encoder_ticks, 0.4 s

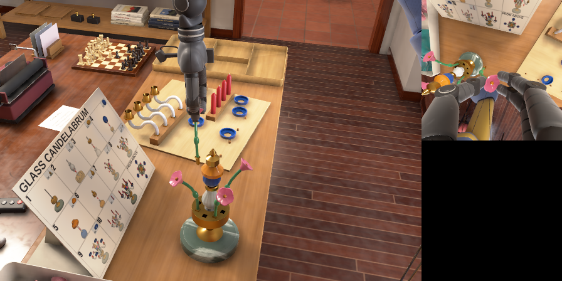R joints -4 134 -8 114 -51 41 -115, 564 -591 285, 1 15 -99, -49 -86 -13, 20, tips 0 -22 176, 15 20 178, -15 21 178. Torso joints 581. Base. Camera 961 223 861, -38 -71 -59, -89 46 3
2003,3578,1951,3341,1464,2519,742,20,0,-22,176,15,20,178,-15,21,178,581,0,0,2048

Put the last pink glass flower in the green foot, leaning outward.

1961,3563,2045,3380,1476,2489,625,5,0,-11,172,15,10,175,-15,13,175,579,0,0,2048
